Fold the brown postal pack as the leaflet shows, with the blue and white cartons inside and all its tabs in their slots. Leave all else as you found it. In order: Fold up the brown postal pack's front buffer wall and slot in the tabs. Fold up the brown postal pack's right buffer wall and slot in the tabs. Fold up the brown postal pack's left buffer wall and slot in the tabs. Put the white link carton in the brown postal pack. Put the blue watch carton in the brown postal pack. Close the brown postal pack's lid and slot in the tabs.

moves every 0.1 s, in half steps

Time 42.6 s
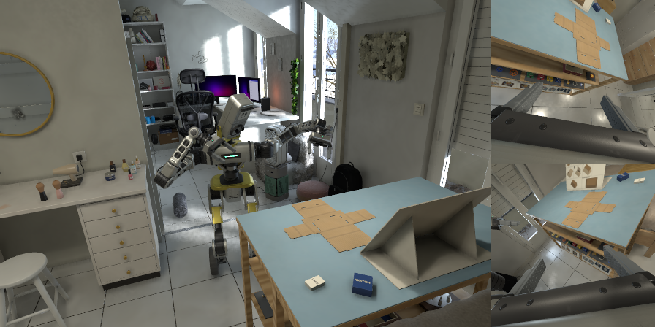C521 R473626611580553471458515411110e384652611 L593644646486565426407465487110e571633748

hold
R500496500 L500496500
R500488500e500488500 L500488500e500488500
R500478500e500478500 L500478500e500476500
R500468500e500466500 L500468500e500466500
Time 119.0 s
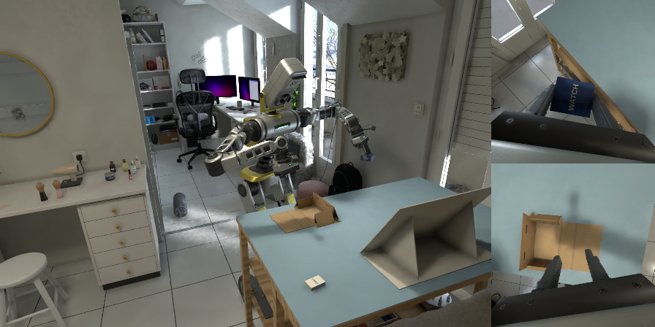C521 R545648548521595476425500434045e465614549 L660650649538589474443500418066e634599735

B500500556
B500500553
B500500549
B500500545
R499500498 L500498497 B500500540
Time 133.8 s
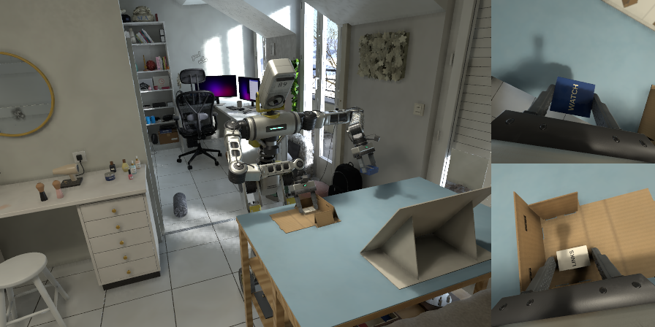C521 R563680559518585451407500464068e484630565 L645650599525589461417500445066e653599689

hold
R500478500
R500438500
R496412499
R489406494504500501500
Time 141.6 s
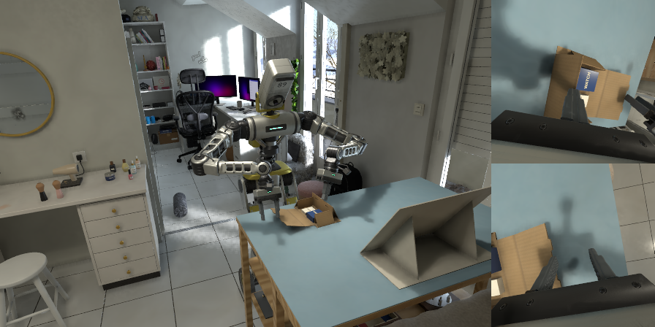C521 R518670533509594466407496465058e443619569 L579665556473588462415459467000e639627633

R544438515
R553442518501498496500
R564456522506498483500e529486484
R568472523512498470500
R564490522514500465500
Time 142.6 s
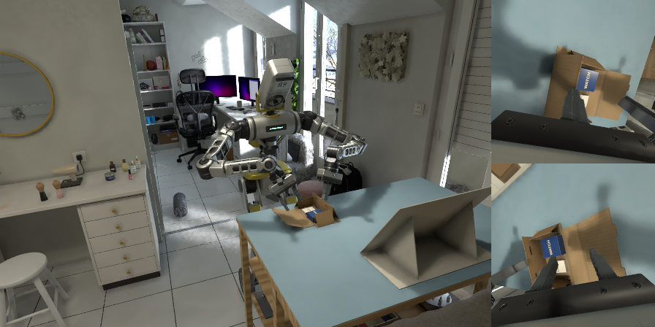C521 R545665544549585482415542467060e448625569 L579665556473588462415459467000e639627633

R540536512512500464500
R540524514513500468500
R542508514508500482500
R545496515503500492500
R547492516
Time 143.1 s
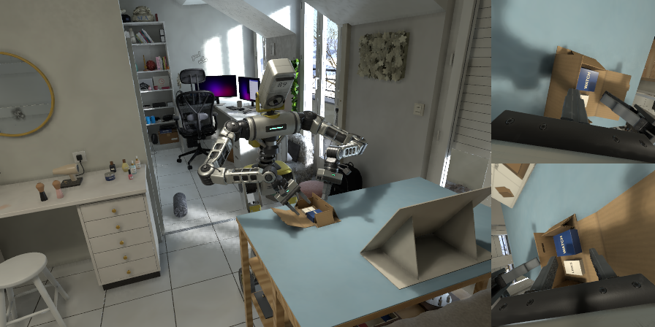C521 R557669548567573489427562472060e450633572 L579665556473588462415459467000e639627633

R542496514
R514502503
R485510493499500502500
R474514489497500508500
R480516491495500515500
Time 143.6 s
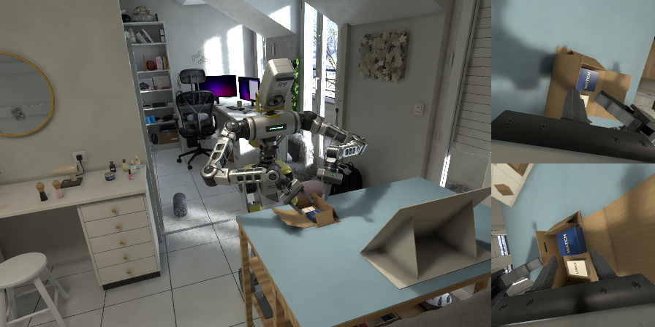C521 R559670549565575488426560471060e453634571 L579665556473588462415459467000e639627633

R491510495492500523500
R503504499491500527500
R513496505489500526500
R520490505490500522500e548480476
R523490506494500517500
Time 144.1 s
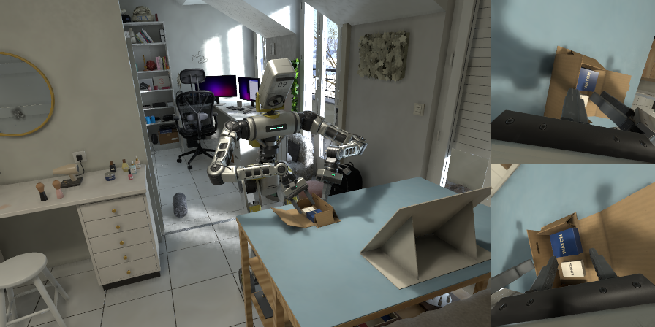C521 R560670549548586481415540467060e462630566 L579665556473588462415459467000e639627633

R523492506497500514500
R521494507497500509500
R517498506498500506500
R509506503499500504500
R504510499499500504500
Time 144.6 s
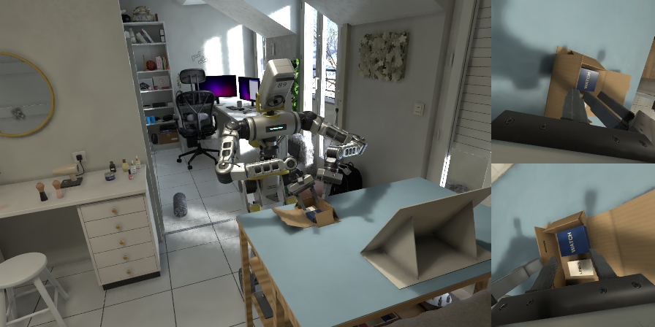C521 R564669551541589479412532466060e470628564 L579665556473588462415459467000e639627633

R503510499
R503510499499500502500
R503512499499500502500
R503514499499500502500
R502512501499500502500
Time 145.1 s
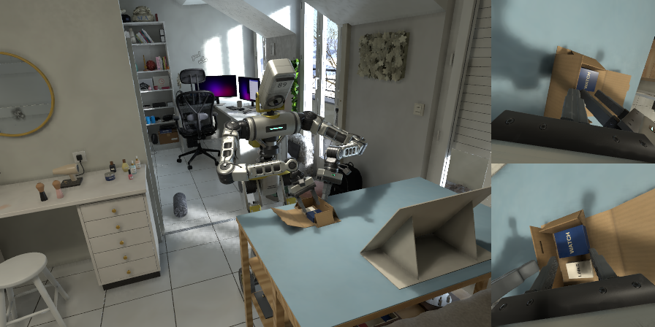C521 R565672551539589478411530466060e472629565 L579665556473588462415459467000e639627633

R502508501501500504500
R506502500501500504500
R510494501499500504500
R509492503499500504500
R510492501499500504500
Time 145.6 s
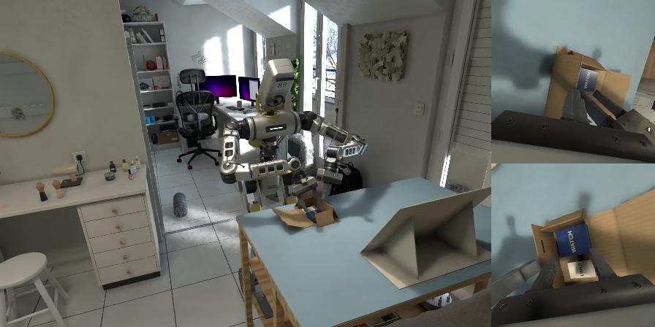C521 R566672552536591477410527465060e475629564 L579665556473588462415459467000e639627633

R506494500
hold
hold
R501502498
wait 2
R501504498
hold
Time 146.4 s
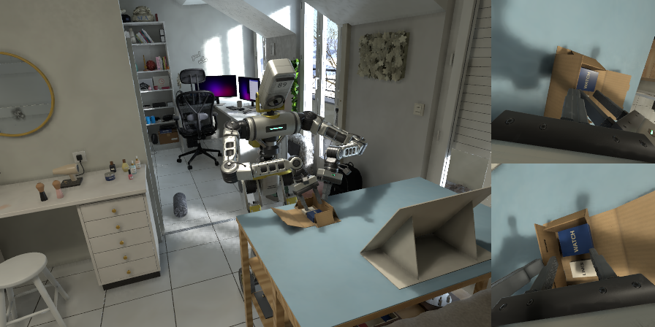C521 R567671552535591477410526465060e476628564 L579665556473588462415459467000e639627633

hold
R501502498
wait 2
R470476488498500506500
R439456475495500513500
R417466465495500513500
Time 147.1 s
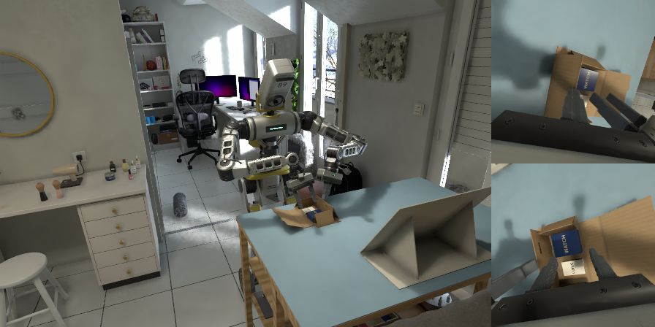C521 R558665549530592474409520465060e472625563 L579665556473588462415459467000e639627633

R403490463495500513500
R395500460496500513500
R396502458495500513500
R398502459495500513500
R397504461495500513500
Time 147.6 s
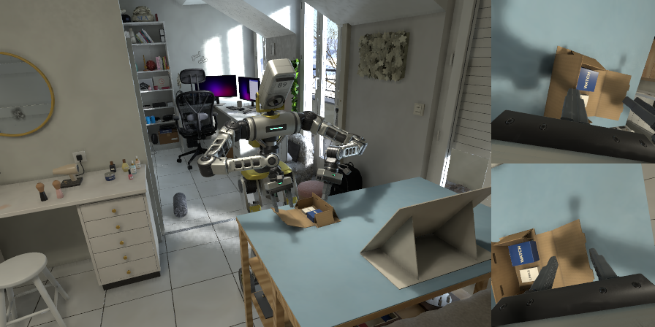C521 R530665538519593470407507464060e451620566 L579665556473588462415459467000e639627633

R403516463495500513500e439482524
R416532467497500516500e451486521
R452546479496500511500
R487550494497500508500
R510534501
